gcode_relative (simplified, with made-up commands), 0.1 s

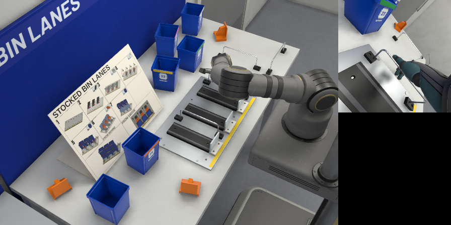R 417 -166 34, -5 10 -99, 5 -99 -11, 0, tips 55 80 67, 19 65 88, 4 66 93. Base. Camera 5 947 1159, 35 -58 -74, -86 -51 -1

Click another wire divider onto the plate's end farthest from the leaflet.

G91 G1 X0.3 Y0.4 Z1.2
